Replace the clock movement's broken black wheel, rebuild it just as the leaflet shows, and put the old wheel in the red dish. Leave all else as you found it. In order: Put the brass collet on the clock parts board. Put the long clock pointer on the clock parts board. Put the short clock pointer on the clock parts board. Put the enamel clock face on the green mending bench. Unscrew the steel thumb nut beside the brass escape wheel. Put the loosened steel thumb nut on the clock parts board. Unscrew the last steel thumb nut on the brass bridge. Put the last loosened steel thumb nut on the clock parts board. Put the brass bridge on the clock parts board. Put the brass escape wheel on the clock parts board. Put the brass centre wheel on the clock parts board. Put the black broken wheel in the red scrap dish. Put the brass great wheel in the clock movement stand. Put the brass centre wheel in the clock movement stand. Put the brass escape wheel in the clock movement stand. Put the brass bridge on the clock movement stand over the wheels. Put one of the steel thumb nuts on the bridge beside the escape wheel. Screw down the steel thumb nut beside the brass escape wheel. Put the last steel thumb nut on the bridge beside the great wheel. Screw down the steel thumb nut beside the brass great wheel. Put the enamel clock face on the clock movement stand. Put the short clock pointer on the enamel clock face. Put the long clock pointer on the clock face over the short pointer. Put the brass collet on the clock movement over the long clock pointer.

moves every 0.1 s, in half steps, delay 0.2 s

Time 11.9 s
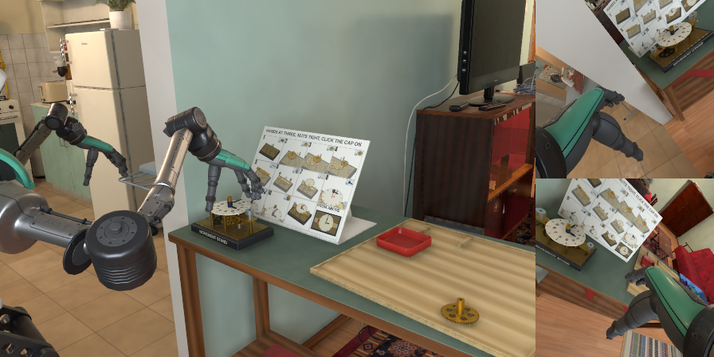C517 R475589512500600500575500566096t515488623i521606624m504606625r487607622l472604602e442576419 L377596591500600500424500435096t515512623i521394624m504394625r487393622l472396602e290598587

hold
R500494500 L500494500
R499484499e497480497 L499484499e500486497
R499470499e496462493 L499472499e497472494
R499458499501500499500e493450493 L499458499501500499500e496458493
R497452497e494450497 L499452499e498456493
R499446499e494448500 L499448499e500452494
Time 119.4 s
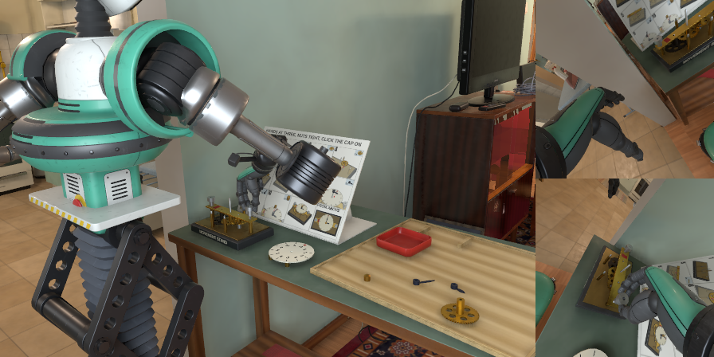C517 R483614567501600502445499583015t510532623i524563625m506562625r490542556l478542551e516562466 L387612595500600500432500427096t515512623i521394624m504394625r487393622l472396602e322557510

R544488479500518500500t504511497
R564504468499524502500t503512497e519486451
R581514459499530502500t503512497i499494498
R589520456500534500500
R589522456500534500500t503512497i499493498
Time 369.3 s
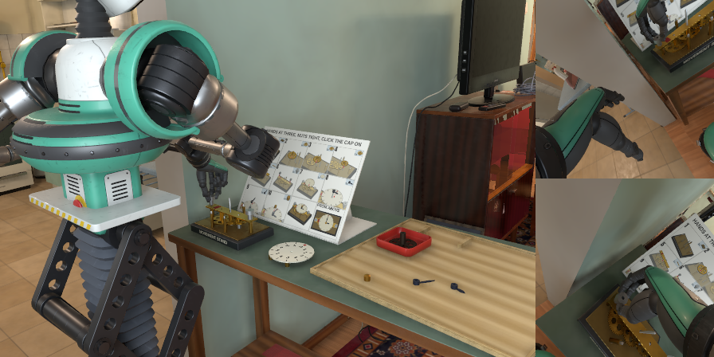C517 R451615598500600501549499587016t514532624i524564625m506562625r490541562l479540556e489560506 L387612595500600500432500427096t515512623i521394624m504394625r487393622l472396602e322557510

R502498501498500499500t500500499i500501500m500501500r500500502
R502498501498486499500t500499499i500502499m500502499
R501500498498472499500t500499499i500503499m500503499e529492493
R501500498498452499500t500499500i500504500m500503500
R500500500497436501500t501494501i500506501m500507501r500500501l500500501
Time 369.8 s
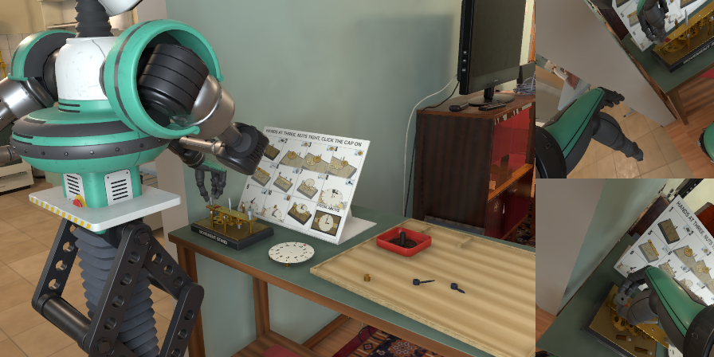C517 R451615599501600501563498578019t514529624i524565625m506563625r490540563l479540556e485559508 L388612595500600500432500427096t515512623i521394624m504394625r487393622l472396602e322557510

R501500498499430502500r500500502l500500502
R503500499499430502500t501495500i499503500m500505500e548480484
R501500498499430502500m500502500r500500502l500500502
R500500500499430502500t500498500
R500502500499428502500
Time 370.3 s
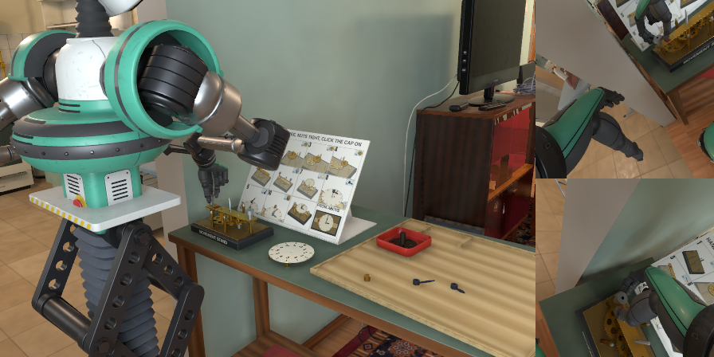C517 R451615598501600501512499599032t515524624i524571625m506571625r490540565l479540558e497556504 L388612595500600500432500427096t515512623i521394624m504394625r487393622l472396602e322557510

R502500501499428502500t500504500i500497500m500497500l500499501
R503498502499430502500m500496500
R502498501499430502500t500505500i500496500m500495500
R499498502499430502500t500504500i500497500m500496500
R499498502499434502500t500503500i500497500m500495500
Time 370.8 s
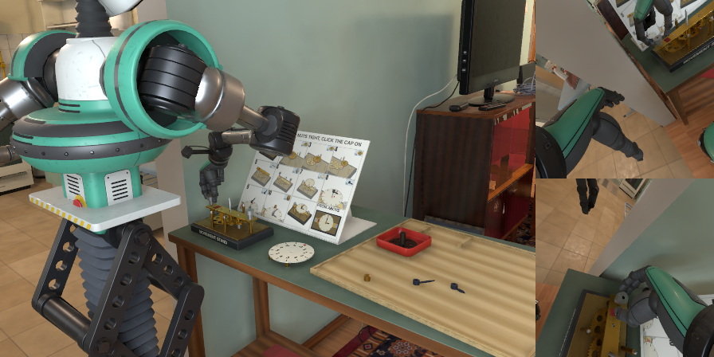C517 R452615598502600501448500585029t515525624i524569625m506569625r490540566l478539559e502550504 L388612595500600500432500427096t515512623i521394624m504394625r487393622l472396602e322557510

R499500502499448502500t500503500i500497500m500495500
R498500499500472500500t500504500i500501500m500495500
R499500497500506500500m500501500
R499500497500536500500t501500500i500500501m500499500
R500502496500562500500t501506498i500496499m500496498r500500499l501501499e531520465
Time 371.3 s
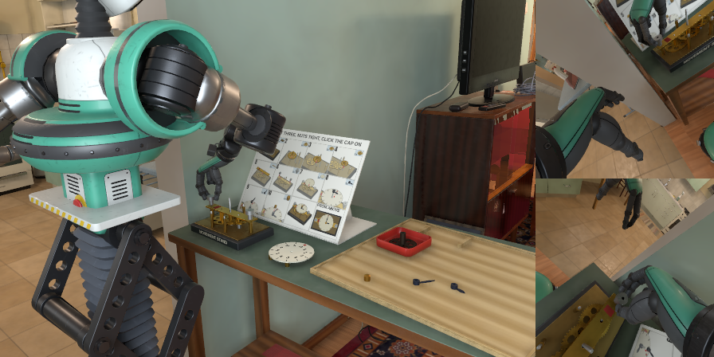C517 R451615599501600501413500550019t515530624i524566625m506562625r490540566l478539560e494549510 L387612595500600500432500427096t515512623i521394624m504394625r487393622l472396602e322557510

R499500497502576501500t502512496i499492498m500492497r500500497l501500497e521538459
R498498499503582499500t502515495i499492498m500490496l501500497
R498498499501584498500m500490496r500500497l501500497
R498498499501586498500m500489496r500500497l501500497
R498498499503594499500
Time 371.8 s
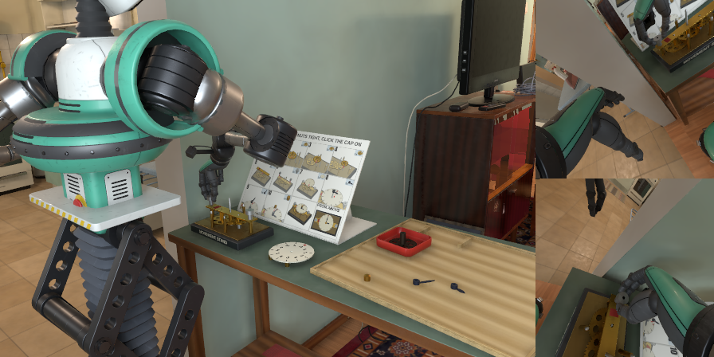C517 R451615598501600500453500588017t515532624i523565625m506563625r491540563l479539557e500555502 L388612595500600500432500427096t515512623i521394624m504394625r487393622l472396602e322557510

R498498499503598499500r499500497l500500498e452524512
R498498499501600498500e452494537
R500496500501590498500m499490496r500501497l500501498
R500496500502568497500e448496530
R500496500501544498500
